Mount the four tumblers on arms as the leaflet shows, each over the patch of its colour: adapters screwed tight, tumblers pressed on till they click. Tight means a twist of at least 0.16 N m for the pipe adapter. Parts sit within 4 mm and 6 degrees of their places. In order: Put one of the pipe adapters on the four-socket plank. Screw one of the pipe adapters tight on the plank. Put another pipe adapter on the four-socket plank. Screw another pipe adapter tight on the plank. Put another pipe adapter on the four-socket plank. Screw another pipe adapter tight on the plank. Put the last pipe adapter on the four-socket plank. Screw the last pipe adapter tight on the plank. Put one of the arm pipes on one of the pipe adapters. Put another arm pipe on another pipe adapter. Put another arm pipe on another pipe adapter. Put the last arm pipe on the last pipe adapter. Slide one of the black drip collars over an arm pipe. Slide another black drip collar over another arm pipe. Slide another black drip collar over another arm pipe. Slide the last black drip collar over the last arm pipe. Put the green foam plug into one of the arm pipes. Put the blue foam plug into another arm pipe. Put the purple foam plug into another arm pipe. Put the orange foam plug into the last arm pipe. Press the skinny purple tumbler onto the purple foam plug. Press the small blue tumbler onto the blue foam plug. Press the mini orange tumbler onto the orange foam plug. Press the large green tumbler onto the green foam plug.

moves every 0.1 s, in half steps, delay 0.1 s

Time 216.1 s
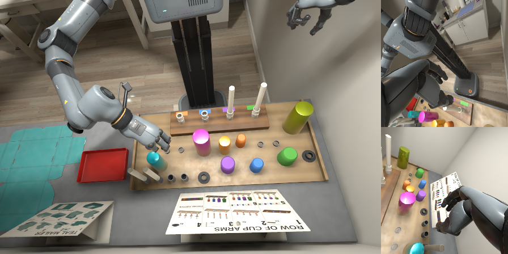C563 R449651309501600501585500448040t516519623i526575624m506575624r487540566e372607386 L573619389500600500571500429042t517483624i526424625m506424625r487459567e601563452

R424544435498526501500
R443562449501522502500
R463570466499518503500
R481568482498514501500
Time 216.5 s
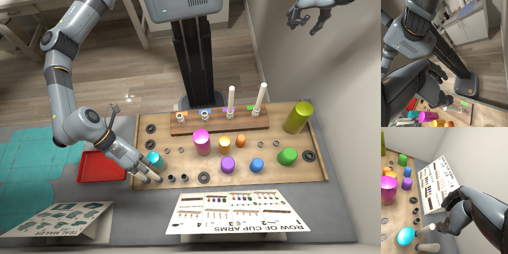C563 R434661297500600501574500433040t516519623i526575624m506575624r487540566e373609387 L573619389500600500571500429042t517483624i526424625m506424625r487459567e601563452

R492556492498508501500
R499542498498504501500
R500526500
R501512502500502500500
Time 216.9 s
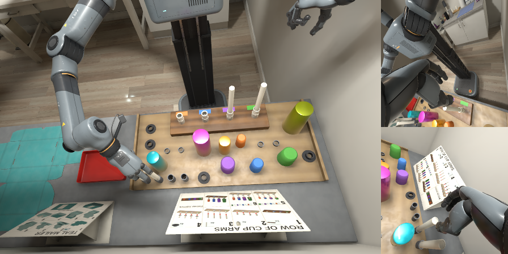C563 R432672295500600500571500429040t516519623i526575624m506575624r487540566e374614387 L573619389500600500571500429042t517483624i526424625m506424625r487459567e601563452

hold
hold
R497514503
R496532506500498500500
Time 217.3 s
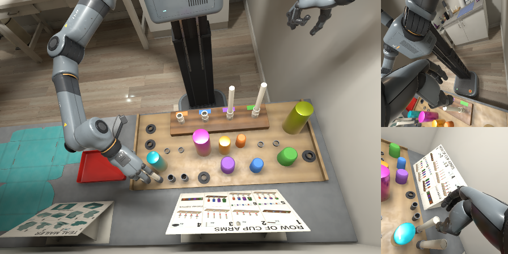C563 R432673295500600500570500429040t516519623i526575624m506575624r487540566e374614387 L573619389500600500571500429042t517483624i526424625m506424625r487459567e601563452

R496544506
R496546502
R498538501
R503526501
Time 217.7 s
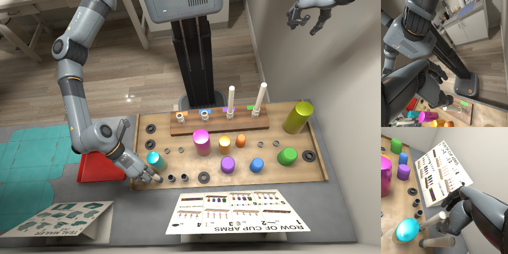C563 R431682296500600500571500429040t516519623i526575624m506575624r487540566e376618388 L573619389500600500571500429042t517483624i526424625m506424625r487459567e601563452

R500512500
R500504500
hold
hold
R500502500t501502500i500498500m500497500
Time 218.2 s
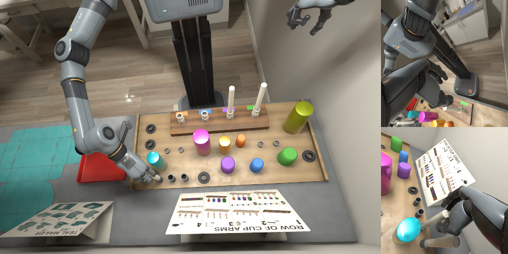C563 R432685296500600500571500429040t516519623i526575624m506575624r487540566e377619388 L573619389500600500571500429042t517483624i526424625m506424625r487459567e601563452

R501504502t501508500i499492500m500492500
Rt500511500i499489500m500488500
Rt500510500i499489500m500488500
Rt500509500i499489500m500495500
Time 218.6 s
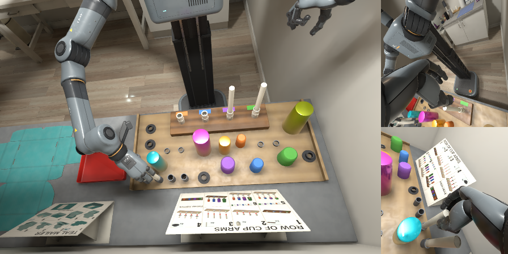C563 R432685297500600500571500429022t517527623i525566625m506565625r487540566e377620388 L573619389500600500571500429042t517483624i526424625m506424625r487459567e601563452

Rt500507500i500495500m500495500
Rt500499500i500500499m500498500
Rt502511496i500494497m500492496r500500499
Rt503524491i499488496m500488494r500500497
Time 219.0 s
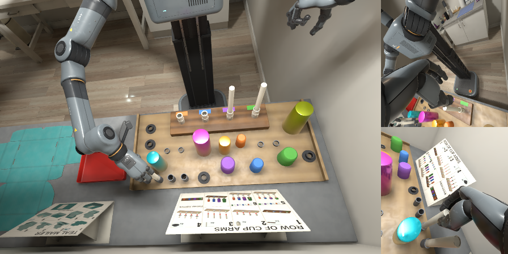C563 R432685297500600500571500429016t517529624i525562624m506561625r487540566e377620388 L573619389500600500571500429042t517483624i526424625m506424625r487459567e601563452

hold
R500496500m500488495r500500497
R500478500i499489496r500500497
R500456500r500500497
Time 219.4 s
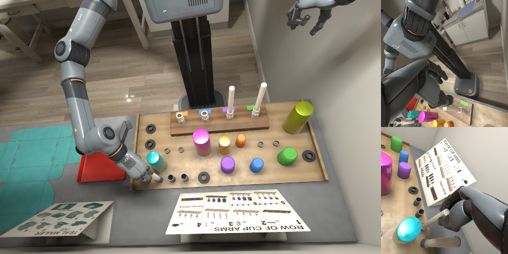C563 R432685297500600500571500429012t517531623i525560624m506560624r487540563e377620388 L573619389500600500571500429042t517483624i526424625m506424625r487459567e601563452

R500430500r500500497
R499410503500496500500
R501390502500488500500t502523491r500501497
R503380507500480500500t503526490i499488496m500487494
